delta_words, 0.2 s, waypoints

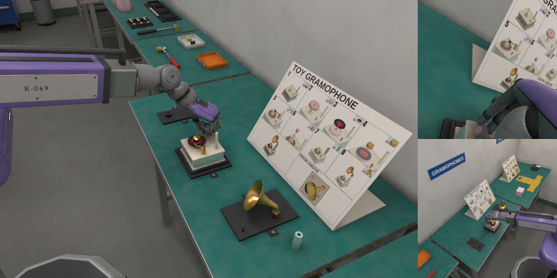R -9 614 822, 1 100 2, 100 -1 -1, 7, tips 15 37 121, 24 61 122, 6 58 122, -8 29 68, -17 31 61. Base. Camera 692, 0 62 79, 100 1 0

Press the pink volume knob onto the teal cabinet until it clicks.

R down 1 close 7t500502499i500499500m500498499r500500499l501500501 B500500500
